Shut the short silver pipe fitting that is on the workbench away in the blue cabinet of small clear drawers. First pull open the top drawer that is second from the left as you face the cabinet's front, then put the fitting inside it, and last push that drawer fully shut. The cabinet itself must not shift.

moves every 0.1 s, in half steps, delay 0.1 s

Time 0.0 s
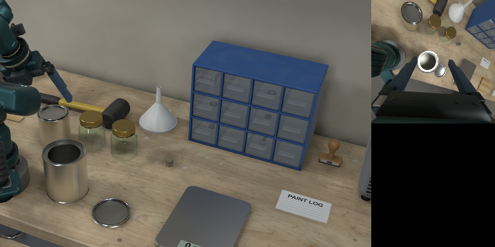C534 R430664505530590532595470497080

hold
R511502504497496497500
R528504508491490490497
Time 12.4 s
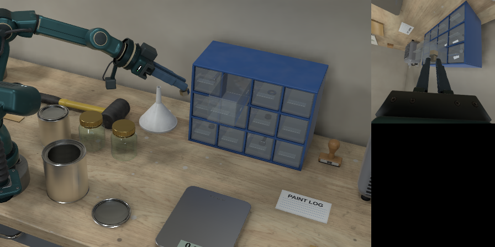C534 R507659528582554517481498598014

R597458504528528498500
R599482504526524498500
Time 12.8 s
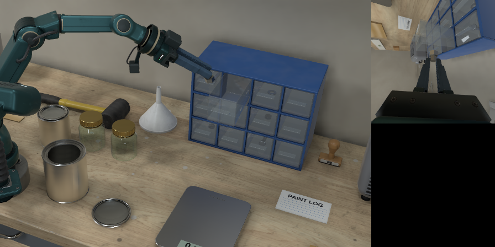C534 R524652529585552512498481598014

R568510501518512496500
R543506500
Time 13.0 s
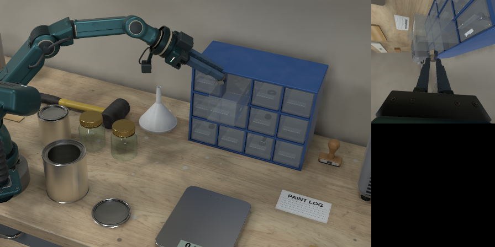C534 R529653529585551511501477597014

hold
R508500500502502500500
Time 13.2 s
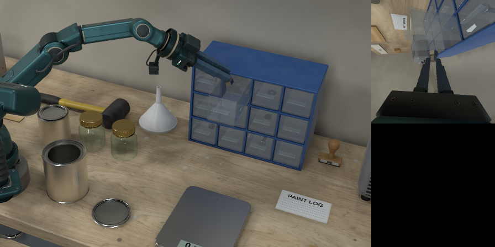C534 R533654529586550511502474596014

hold
hold
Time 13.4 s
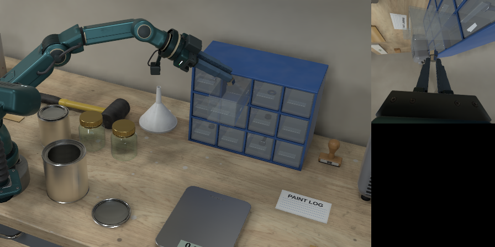C534 R533654529586550511503473596014

hold
hold
R506518501499500502500
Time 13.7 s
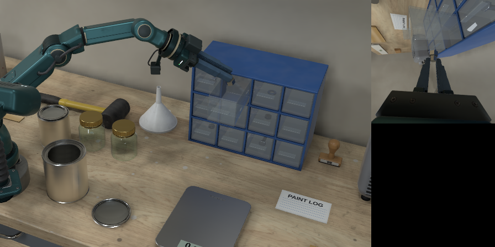C534 R533654529586550511503473596014

R511538502497500507500
R515560503498500511500
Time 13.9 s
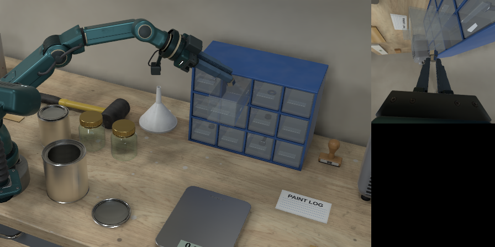C534 R533655529586551511503474596014

R517568502499500513500
R517566502499500513500
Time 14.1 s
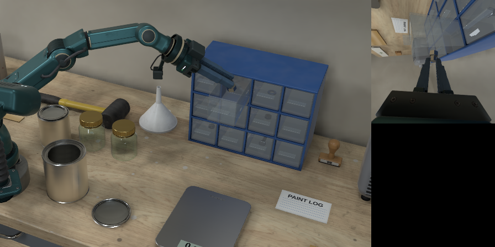C534 R535661530583554510505474597014

R515556503
R511546502499500506500
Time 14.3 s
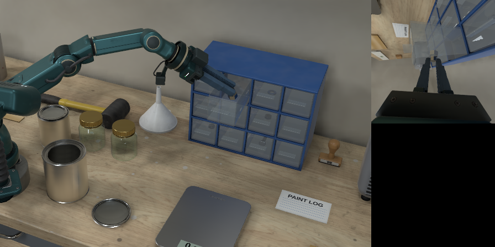C534 R536666530582557510505475597014

R509536502
R506524501501500504500
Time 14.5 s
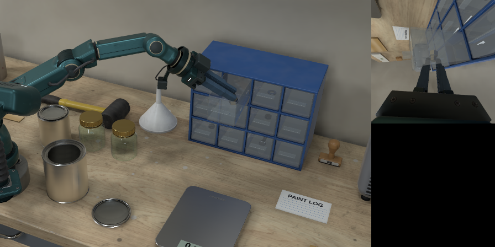C534 R537669530581558510506475597014

hold
hold
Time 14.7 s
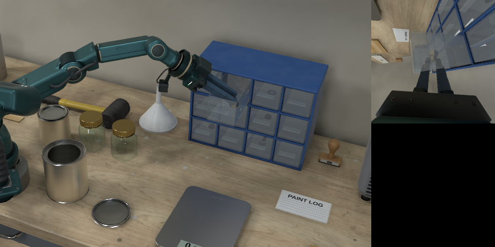C534 R537671530581558510506475597014

hold
hold
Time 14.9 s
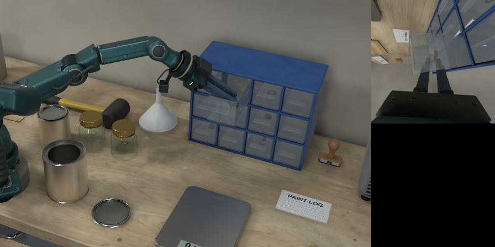C534 R538671530580559510506475597014

hold
R500498500500500500514
R500498500500500500505
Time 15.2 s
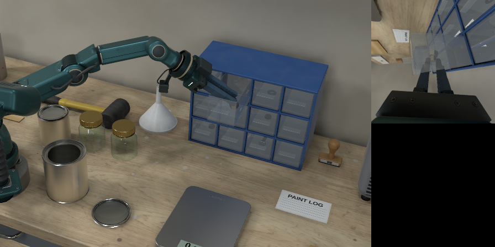C534 R538671530580559510506475597014

hold
hold
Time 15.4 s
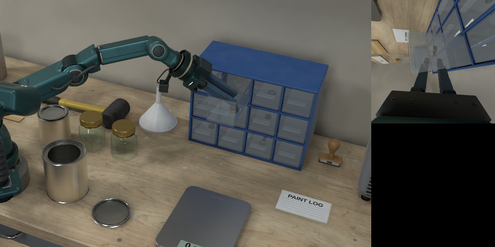C534 R538671530580558510506475597019

R498496500498496500500
R494484501498492499500
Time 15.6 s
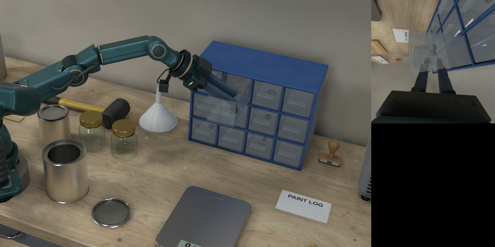C534 R538671530580558510506475597019

R488470501497484495500
R484456502496478493500
